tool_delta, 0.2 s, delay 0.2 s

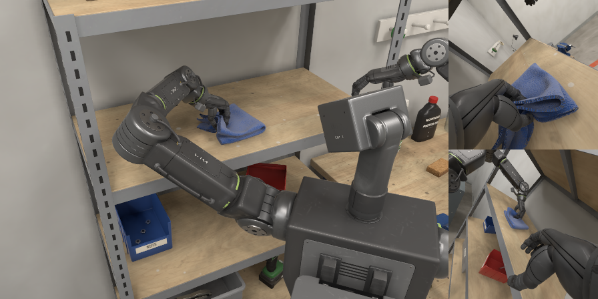R 376 507 982, -19 98 8, -91 -21 37, 53, tips 12 6 104, 17 72 105, 3 72 105, -10 72 102, -23 74 92. L -19 616 1056, 8 99 6, -83 10 -55, 10, tips 13 -27 104, 19 -48 106, 3 -50 105, -12 -46 103, -24 -74 92. Camera 2010, -1 55 83, 100 1 0

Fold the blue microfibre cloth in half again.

R499501500t500500500i500500500m500501500r500500500l500500500 L499505502500500500548t499520500i497470498m501473499r502472497l501502500
